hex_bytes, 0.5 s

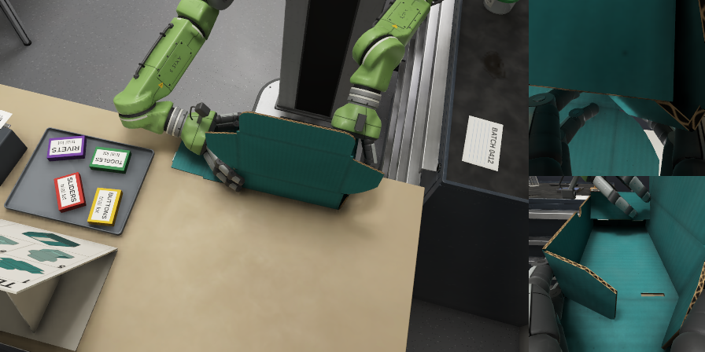R -12 814 492, 93 26 -24, -24 -4 -97, 126, tips 18 -68 148, 18 88 138, -18 85 140, -18 -70 148. L 163 780 405, -25 61 -75, 97 10 -24, 45, tips 18 29 147, 18 -32 147, -18 -29 147, -18 30 147. Base. Camera 841, 2 88 47, 100 -2 0

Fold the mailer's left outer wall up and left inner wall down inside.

80080080080080080003880080080080080080080080080080080080080C7E980C7628008A5C088027B17EE80086B7E880089D7DA8007727E0800800800
